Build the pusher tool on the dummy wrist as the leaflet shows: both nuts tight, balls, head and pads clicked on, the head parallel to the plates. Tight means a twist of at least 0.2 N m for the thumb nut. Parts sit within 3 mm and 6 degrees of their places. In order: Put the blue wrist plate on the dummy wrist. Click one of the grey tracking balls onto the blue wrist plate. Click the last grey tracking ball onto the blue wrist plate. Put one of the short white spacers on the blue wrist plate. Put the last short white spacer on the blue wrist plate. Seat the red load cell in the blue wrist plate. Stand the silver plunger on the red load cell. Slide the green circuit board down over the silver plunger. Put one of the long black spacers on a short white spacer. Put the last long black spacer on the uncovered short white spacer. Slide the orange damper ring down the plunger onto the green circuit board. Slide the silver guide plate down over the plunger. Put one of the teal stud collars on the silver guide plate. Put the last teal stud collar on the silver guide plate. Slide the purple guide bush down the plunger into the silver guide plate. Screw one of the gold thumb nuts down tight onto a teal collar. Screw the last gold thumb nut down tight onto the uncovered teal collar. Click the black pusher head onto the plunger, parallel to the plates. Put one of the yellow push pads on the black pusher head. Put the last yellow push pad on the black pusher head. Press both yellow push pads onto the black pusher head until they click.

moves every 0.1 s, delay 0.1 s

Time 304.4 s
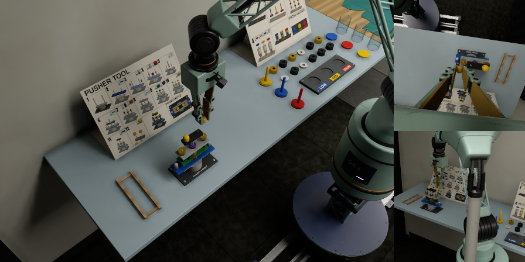C550 R506743470501600501425501434020e601589478

R489498480
R493503488
R497505495
R499505499
hold
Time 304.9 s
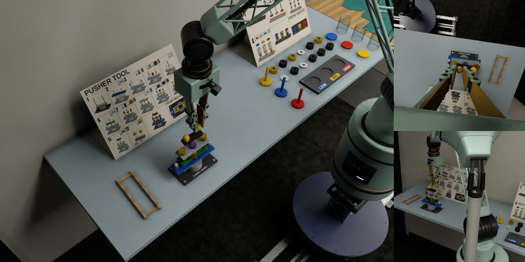C550 R502743463500600500425500433020e598591474

hold
hold
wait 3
R500503501
R499506501
R499508500
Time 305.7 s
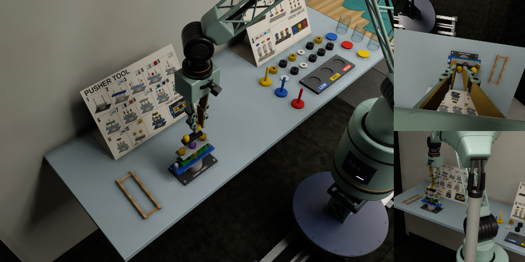C550 R502744463500600500425500433020e598592474

R500508500
R500506500
R500505500
R500503499
hold
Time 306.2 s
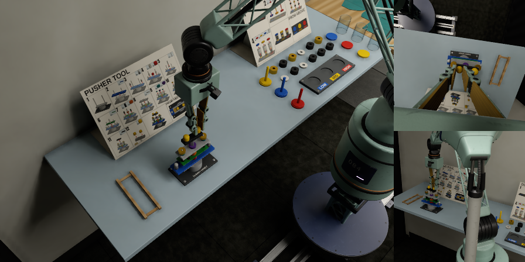C550 R502747463500600500425500433020e596592474

hold
hold
R499494500
R500487500
R501486500
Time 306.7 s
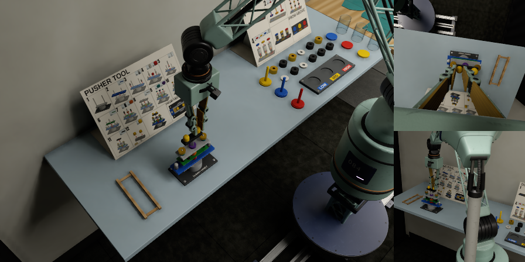C550 R502745463500600500425500433020e597592474

R500491500
R500498501
R500502501
R500503501
hold
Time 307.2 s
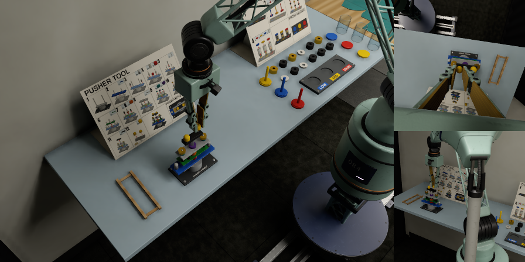C550 R502743464500600499425500434020e598591474

hold
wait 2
R501504499
R502507498
R502508499
R501507500
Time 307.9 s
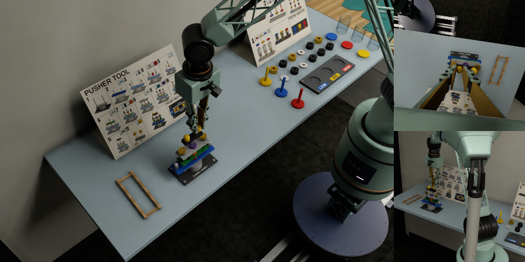C550 R502745463500600500425500433020e598592474

R500507501
R500506500
R500504500
hold
hold
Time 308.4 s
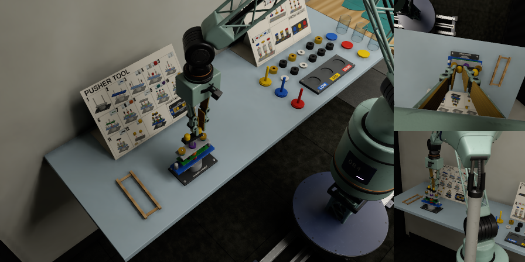C550 R503748463500600500425500433020e596592474

hold
R499496499
R499490499
R500487500
R500488501
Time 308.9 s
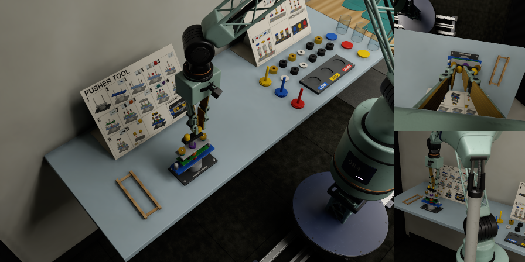C550 R502744463500600500425500433020e598591474

R500495501
R500502501
hold
hold
R500500500
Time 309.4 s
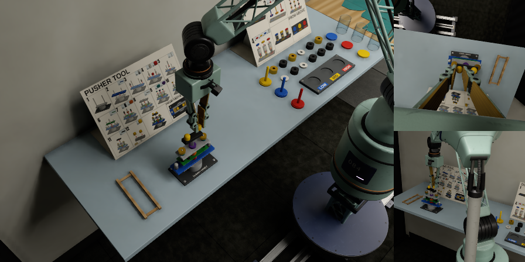C550 R503744464500600499425500434020e598591474

hold
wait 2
R500504500
R499508499
R498509499
R499508499
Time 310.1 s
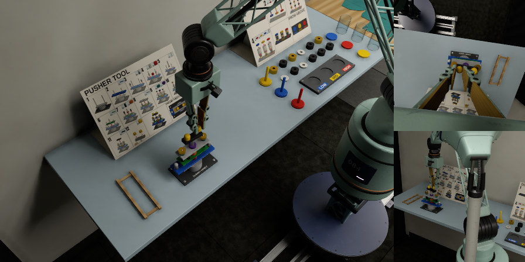C550 R502746463501600500425500433020e597592474

R500507500
R499506500
R499503500
hold
hold
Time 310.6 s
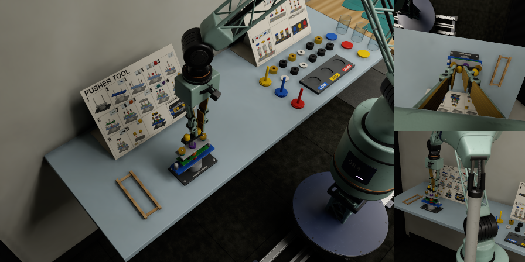C550 R502749463500600500425500433020e596593474

R499501500500500500519
hold
hold
hold
hold
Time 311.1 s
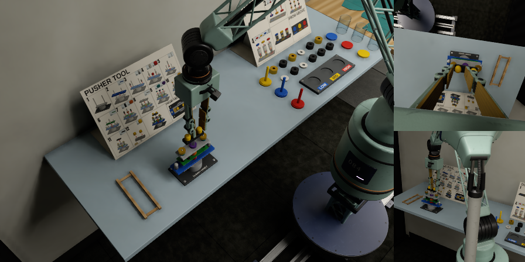C550 R502749463500600499425500433039e595593474

R501501500
hold
hold
hold
R500494500
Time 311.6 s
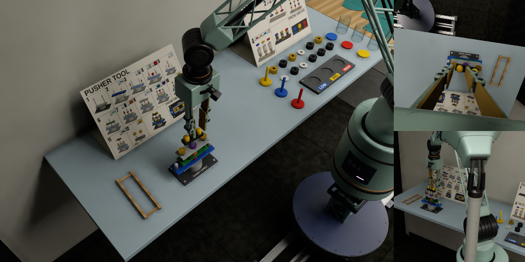C550 R502749463500600499425500434039e596593474

R499487499
R497480497
R495480495
R491488491
R487497487
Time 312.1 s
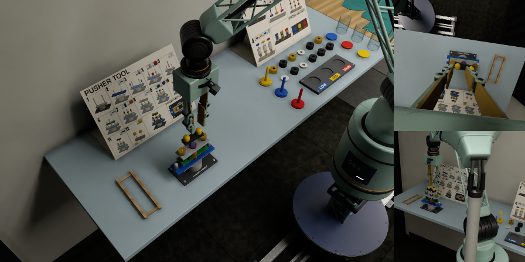C550 R500740461500600499425500433039e598591473

R489505489
R496507495
R500507499
R500507500
R500507500
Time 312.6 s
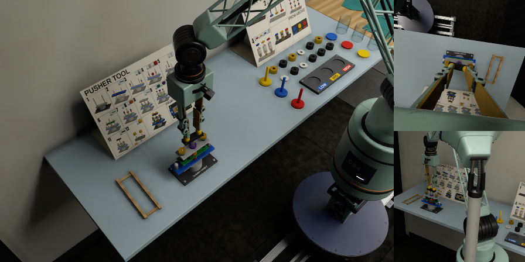C550 R497743458501600500425500433039e594594472

R501507500
R501507500
R501509500
hold
hold
hold
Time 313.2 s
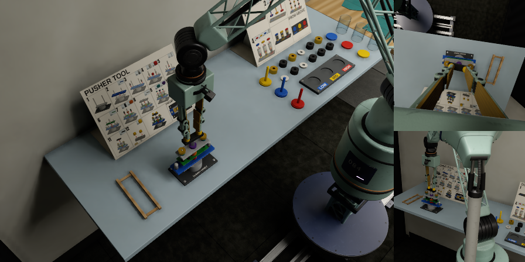C550 R497744458500600499425500433039e594594472

R500508500500497499500
R500506500500495499500
R501505500500494500500
R501504500500494500500
hold
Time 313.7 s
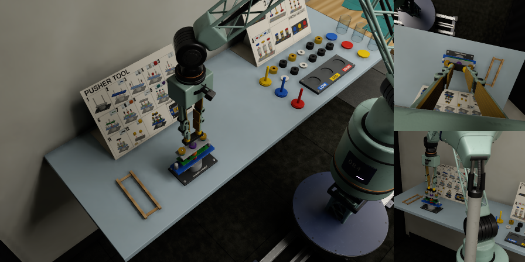C550 R497744458500600499431500428039e594594472

hold
hold
R501498500
R501492499
R500483499
R499476499500499500540
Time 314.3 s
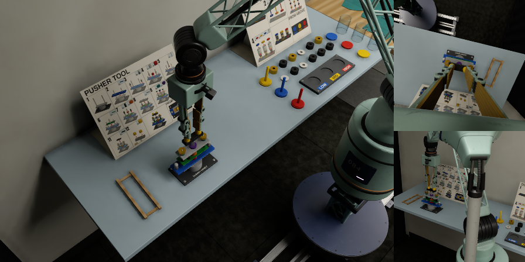C550 R497742458501600499431500427039e596593472

R501468500500499500540
R501462501500500500540
R501464501500500500540
R499470500500500499540
R499479500501500499540
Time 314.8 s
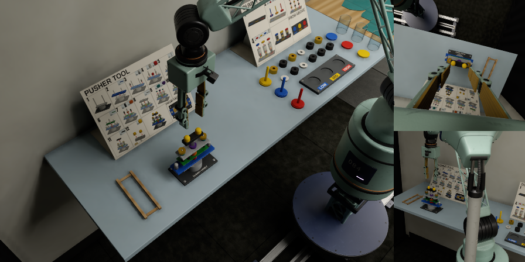C550 R498724458500600499432499427077e604588473

R499488501501500499540
R500495500500500499540
R500499500500500500540
R500500500500500500540
R500500500500500500535
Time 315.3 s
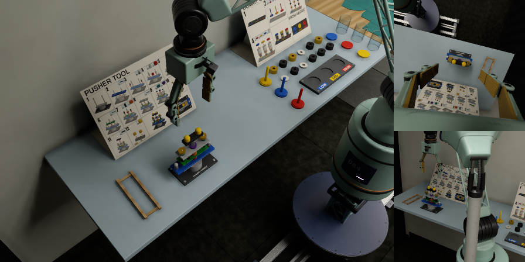C550 R497719458500600500432500427141e605588473

hold
hold
hold
hold
hold
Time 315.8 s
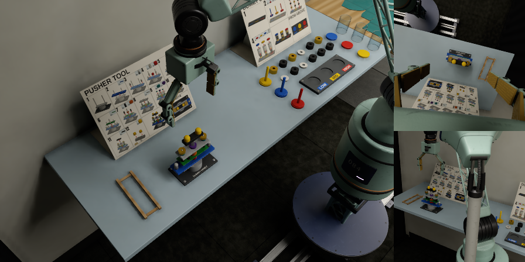C550 R497719458500600500432500427176e605588473

hold
hold
hold
hold
hold
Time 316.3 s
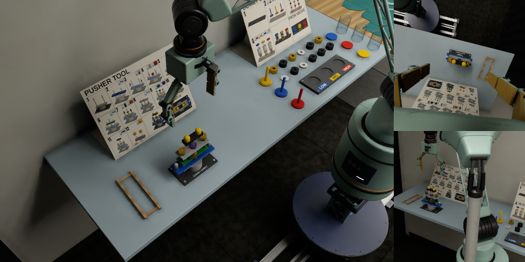C550 R497719458500600500432500427176e605588473

done
